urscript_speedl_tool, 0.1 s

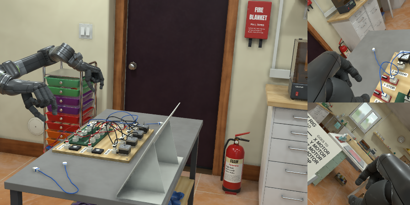R -291 347 1150, 53 84 -13, 85 -53 6, 10, tips 15 29 124, 15 65 125, 6 43 74, -10 40 66, -21 39 59. L -246 429 1891, 28 96 -4, -78 20 -60, 14, tips 15 -26 124, 15 -68 125, 6 -43 74, -10 -41 65, -21 -39 59. Base. Camera 1498, 1 25 97, 100 -5 0

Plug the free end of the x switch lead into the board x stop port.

speedl(in_tool([0.000, 0.000, 0.000, 0.00, 0.00, 0.00]), a=5) # right
rq_move(227) # right
set_thumb([0.000, 0.000, 0.000]) # right
set_index([0.000, 0.000, 0.000]) # right
set_middle([0.000, 0.000, 0.000]) # right
set_ring([0.000, 0.000, 0.000]) # right
set_little([0.000, 0.000, 0.000]) # right
speedl(in_tool([0.101, -0.112, -0.026, 0.23, 0.10, 1.23]), a=5) # left
rq_move(218) # left
set_thumb([0.000, 0.000, 0.000]) # left
set_index([0.000, 0.000, 0.000]) # left
set_middle([0.000, 0.000, 0.000]) # left
set_ring([0.000, 0.000, 0.000]) # left
set_little([0.000, 0.000, 0.000]) # left
set_base([0.000, 0.000, 0.00])
